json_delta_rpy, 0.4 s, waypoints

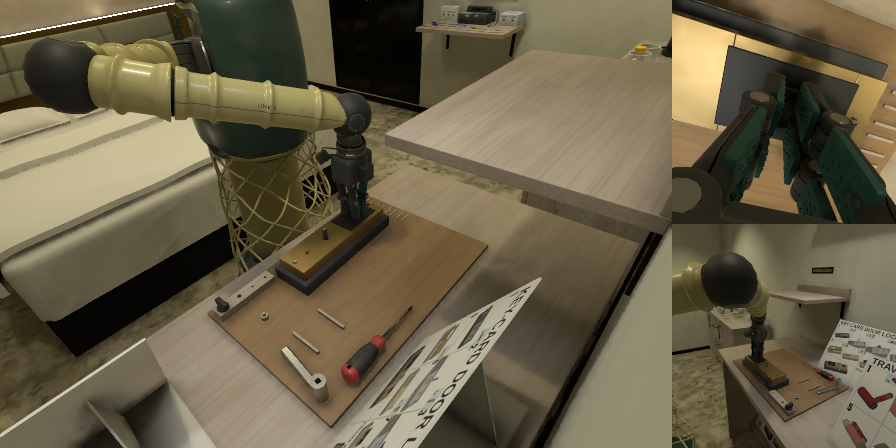R 625 47 94, -4 -2 -100, -41 91 0, 11. Base. Camera 1304 -265 620, -74 29 -61, 42 90 -9

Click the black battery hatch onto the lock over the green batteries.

{"arm": {"position": {"x": 0.0, "y": 0.4, "z": -11.7}, "rotation": {"roll": 0.4, "pitch": -0.7, "yaw": -0.4}, "grip": 0.05}, "base": {"forward": 0.3, "left": 0.0, "turn_left": 0.0}}
